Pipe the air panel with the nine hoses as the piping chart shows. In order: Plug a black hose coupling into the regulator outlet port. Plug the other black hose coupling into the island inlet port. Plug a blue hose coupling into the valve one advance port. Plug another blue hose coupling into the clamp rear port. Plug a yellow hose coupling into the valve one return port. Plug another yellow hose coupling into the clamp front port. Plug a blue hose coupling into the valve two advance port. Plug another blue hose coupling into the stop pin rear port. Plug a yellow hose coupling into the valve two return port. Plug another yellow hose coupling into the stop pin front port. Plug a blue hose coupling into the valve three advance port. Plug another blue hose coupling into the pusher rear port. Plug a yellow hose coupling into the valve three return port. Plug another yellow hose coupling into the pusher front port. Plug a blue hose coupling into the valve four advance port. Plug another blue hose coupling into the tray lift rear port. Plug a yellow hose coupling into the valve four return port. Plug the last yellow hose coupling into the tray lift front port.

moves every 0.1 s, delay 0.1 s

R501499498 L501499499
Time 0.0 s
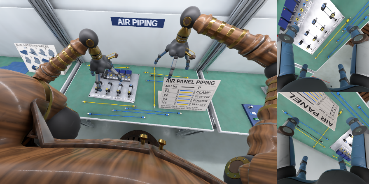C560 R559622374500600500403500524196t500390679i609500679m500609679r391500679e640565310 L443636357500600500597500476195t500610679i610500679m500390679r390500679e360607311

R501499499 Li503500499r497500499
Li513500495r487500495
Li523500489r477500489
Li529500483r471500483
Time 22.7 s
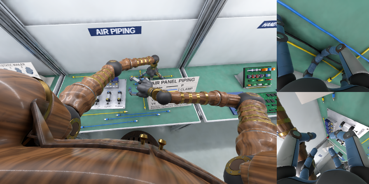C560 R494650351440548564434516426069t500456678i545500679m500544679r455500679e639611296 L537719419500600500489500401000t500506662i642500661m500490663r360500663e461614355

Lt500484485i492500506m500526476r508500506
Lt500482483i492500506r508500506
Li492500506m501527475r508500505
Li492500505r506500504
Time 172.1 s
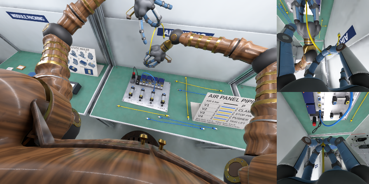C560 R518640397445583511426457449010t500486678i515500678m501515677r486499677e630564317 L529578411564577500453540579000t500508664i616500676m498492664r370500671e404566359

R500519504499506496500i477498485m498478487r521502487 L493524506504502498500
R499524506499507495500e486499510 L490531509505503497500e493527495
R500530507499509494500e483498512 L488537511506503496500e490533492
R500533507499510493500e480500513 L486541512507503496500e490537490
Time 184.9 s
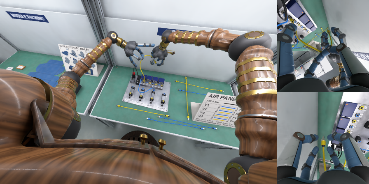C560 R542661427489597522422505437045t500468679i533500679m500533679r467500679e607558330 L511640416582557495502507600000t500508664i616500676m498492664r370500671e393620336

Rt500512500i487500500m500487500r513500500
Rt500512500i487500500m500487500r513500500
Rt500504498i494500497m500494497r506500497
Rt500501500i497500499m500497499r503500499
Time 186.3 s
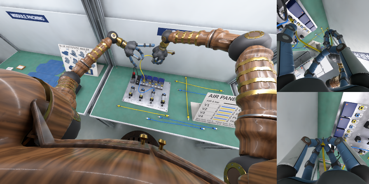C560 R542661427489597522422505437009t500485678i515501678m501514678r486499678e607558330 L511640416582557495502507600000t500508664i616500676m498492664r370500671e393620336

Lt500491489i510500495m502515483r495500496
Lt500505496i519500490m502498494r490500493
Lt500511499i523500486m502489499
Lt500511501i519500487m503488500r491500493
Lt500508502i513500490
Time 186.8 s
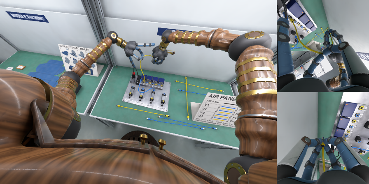C560 R542662427489597522422505438009t500485678i515501678m501514678r486499678e607558330 L511640416582557495502507600014t500518662i639500663m499484662r364500666e393620336

Lt500502500m501496501r495500496
Ri475498484r524502485 Lr495500496
Lt500499500r495500496
Lr495500496
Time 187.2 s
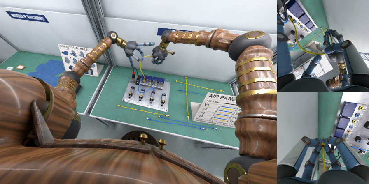C560 R542662427489597522422505437009t500485678i515500678m501514678r486499678e607558330 L511640416582557495502507600021t500520663i646500657m500480663r359500662e393620336

R501499497501501501500 L500498499r495500495
R500500492501503501500 L497496499
R500501487500506502500 L493493499r496500496
R499502482500509504500 L488489499r497500497
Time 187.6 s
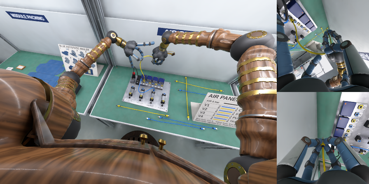C561 R542662424488597523419504441009t500485678i515500678m501514678r486499678e609557329 L509639416582557495501507600020t500520663i646500657m500480663r359500662e393620335

R498503476500511504500e511494494 L484484499r497500497
R498503469499514505500e513492493 L479478499
R497502463499515506500i475500484m499475484r524501484e516491491 L476476500499499501500r497500497
R496501458499515506500e516489490 L476478500497497503500r494500495
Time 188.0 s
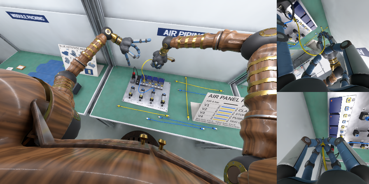C560 R541664412486596525409498459009t500485678i515500678m501514678r486499678e617552325 L500631416582557496500507600020t500520663i646500657m500480663r360500663e387616334

R496499456499515506500e516488489 L479482499495495504500
R496499452499515506500e515488489 L480486499494493506500r495500496
R495498449499515506500e515487488 L483491498493491507500r497500497
R495497448499515505500 L485497498491490508500
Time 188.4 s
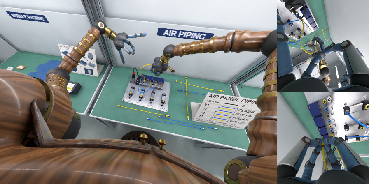C560 R539664392484594529402489482009t500485678i515500678m501514678r486499678e624544319 L491625417577564499489516598020t500520663i646500657m500480663r355500659e381609333

R496498448499515505500 L486500498490489509500
R496498448499514506500 L487501498490488510500e493478505
R496501450498514506500 L487501498490488510500
R495508455499513505500e514517493 L487501497490489510500
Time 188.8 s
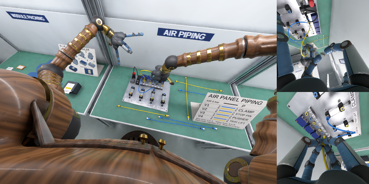C560 R537663372483593531402482501009t500485678i515500678m501514678r486499678e631543315 L485626417569572501471527592020t500520663i646500657m500480663r354500657e378603334

R496517460499512504500e511526496 L487501497490489510500
R497525465499511504500e510535497 L487502498490488510500
R497531471499509504500 L487502498490488510500
R498536478499507503500 L488501498490489510500
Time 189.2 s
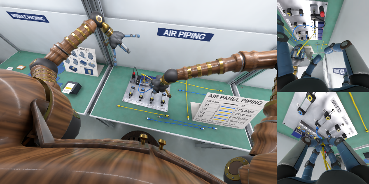C560 R536674355483593533405475520009t500485678i515500678m501514678r486499678e638559312 L477628416556583500448536577020t500520663i646500657m500480663r354500657e375593336

R499538484500506502500 L488501498490489510500
R500535488500505501500e501536498 L487501498491488510500
R500528492500503501500e497528499 L486501498491488510500
R500520495500502501500e499520498 L486501498490489510500
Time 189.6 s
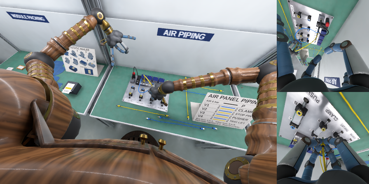C560 R535689350483592534408473527009t500485678i515500678m501514678r486499678e638576310 L471629415544590496430537560020t500520663i646500657m500480663r354500657e375585338

R501514496e498513499 L487502499490489510500
R501509497 L488502499490488510500
R501505499 L488502498490488510500e510483511
R501502499 L487501498490489510500e511484511
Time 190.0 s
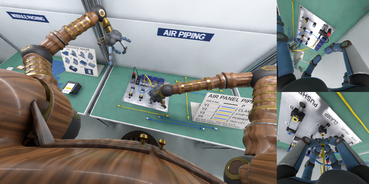C560 R535694349483592534408472528009t500485678i515500678m501514678r486499678e638580310 L464631415532594488415534540020t500520663i646500657m500480663r354500657e377578342

R500500499 L487501498491489509500e511485511
L490501498492490508500e511491509
L491500498494493507500e511493509
L494500498495495505500
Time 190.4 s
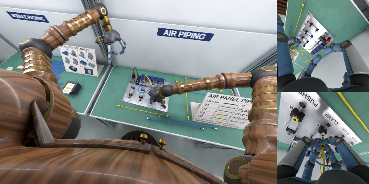C560 R535694349483592534408472528009t500485678i515500678m501514678r486499678e638581310 L459632414524595480407529524020t500520663i646500657m500480663r354500657e379574344

L497500499497497503500
L500499499
L500499498500500501500
hold
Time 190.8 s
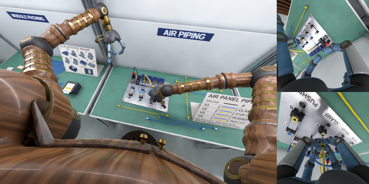C560 R535694349483592534408472528009t500485678i515500678m501514678r486499678e638580310 L457632414521595478405526519020t500520663i646500657m500480663r354500657e381572345

hold
hold
R500503500499500499500
R500506501498500499500t500518489i473499482m499473482r526501483
R500507500t500519488i472499481m499472481r527501482
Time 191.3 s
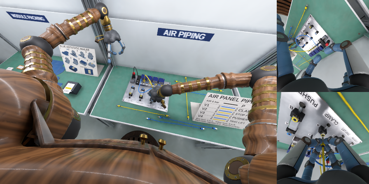C560 R535695349484593533408474529009t500485678i515500678m501514678r486499678e637580311 L457632414521595478405525519020t500520663i646500657m500480663r354500657e381572345

R500506499
R501506499
R501505499
R501503499
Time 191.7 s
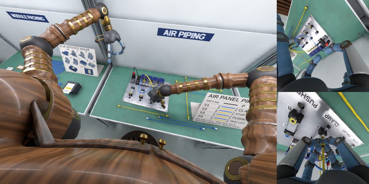C560 R535698350484593532408474529009t500485678i515500678m501514678r486499677e636582311 L457632414521595478405525519020t500520663i646500657m500480663r354500657e381572345

hold
R500502499
hold
hold
